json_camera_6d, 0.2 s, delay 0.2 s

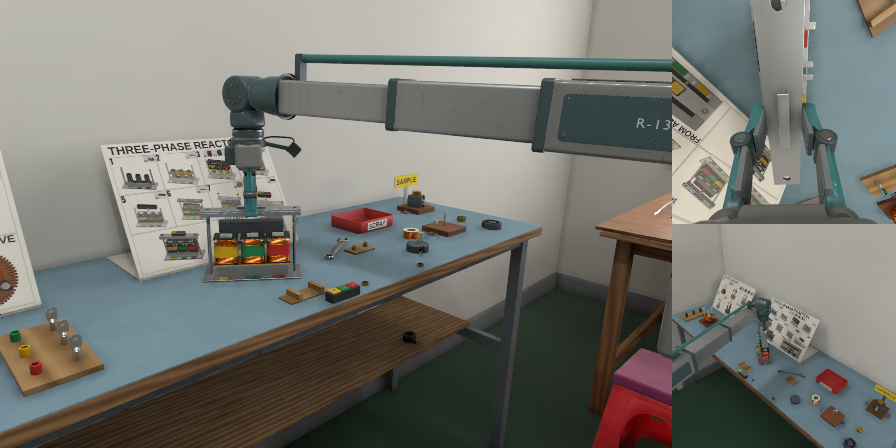R -176 -35 1027, -1 96 27, 14 26 -95, 32. Base. Camera 384, 1 -97 -26
{"arm": {"position": [-0.176, -0.035, 1.027], "rotation": [0.990, -0.032, 0.140, 0.143, 0.264, -0.954], "gripper": 0.032}, "base": [0.000, 0.000, 0.000]}

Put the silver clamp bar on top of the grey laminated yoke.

{"arm": {"position": [-0.176, -0.028, 1.031], "rotation": [0.988, -0.025, 0.150, 0.152, 0.266, -0.952], "gripper": 0.020}, "base": [0.000, 0.000, 0.000]}
